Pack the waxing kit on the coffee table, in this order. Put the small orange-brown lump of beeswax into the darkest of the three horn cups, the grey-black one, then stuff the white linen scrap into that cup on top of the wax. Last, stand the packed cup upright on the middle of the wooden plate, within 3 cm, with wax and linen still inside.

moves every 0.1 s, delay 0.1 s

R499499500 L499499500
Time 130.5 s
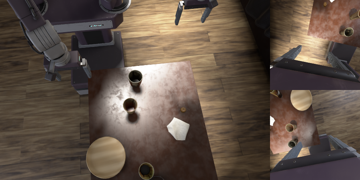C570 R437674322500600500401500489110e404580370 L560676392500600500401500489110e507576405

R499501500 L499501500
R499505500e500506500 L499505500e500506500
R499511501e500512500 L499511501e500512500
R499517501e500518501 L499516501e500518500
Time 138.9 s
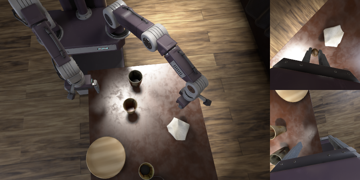C570 R437722322500600500401500489110e404628370 L560739311503600497423500436028e518663362

L494495505
hold
hold
hold
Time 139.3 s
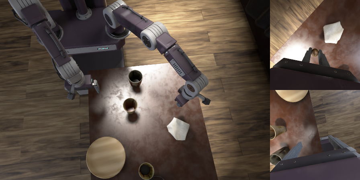C570 R437722322500600500401500489110e404628370 L558737312501600499423500436028e517661362

L491496505500501499500
L482494511
L471491518500503500500
L464489522500504501500
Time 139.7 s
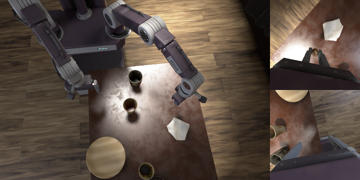C570 R437722322500600500401500489110e404628370 L552736316502600498422500438028e513650366

L459487525501504501500
L456486527501505501500
L454486528501506501500
L453486529501506501500
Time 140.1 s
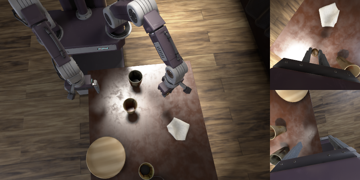C570 R437722322500600500401500489110e404628370 L537731325502600498418500443028e504637372

L453487529502506501500
L453487529502507501500
L453487528502509502500
L454488528501509502500
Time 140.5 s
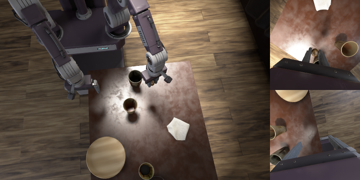C570 R437722322500600500401500489110e404628370 L515726338502600499412501453028e489623387

L459491525501509501500
L466493521501508501500
L475497515501507501500
L484500510501505501500
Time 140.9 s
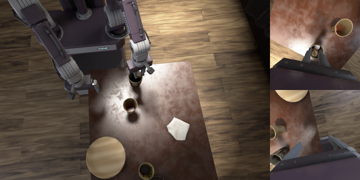C570 R437722322500600500401500489110e404628370 L502723347501600499407501462028e483619395

L492502505
L497501502
hold
hold
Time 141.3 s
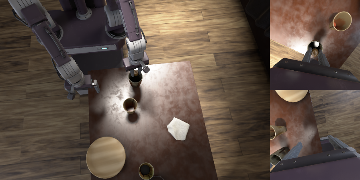C570 R437722322500600500401500489110e404628370 L499724348500600500406500465028e481618397

L497507503
L496516504500501500500
L497525503
L498528502
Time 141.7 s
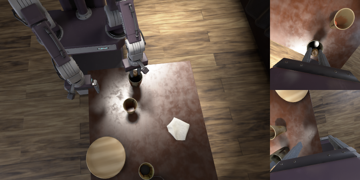C570 R437722322500600500401500489110e404628370 L498730349500600500406500466028e482619394

L499525501
L499519501
L500515500
L500514500
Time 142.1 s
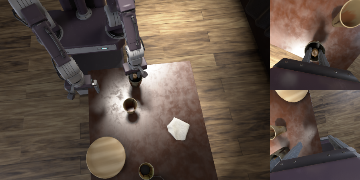C570 R437722322500600500401500489110e404628370 L498739350500600500406500466028e484621388

L500514500
L499513501
L499512501
L499511501
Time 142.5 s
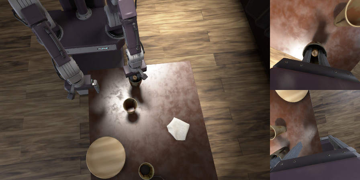C570 R437722322500600500401500489110e404628370 L498745350500600500406500466028e486623384

L500506500
hold
L500499500
hold
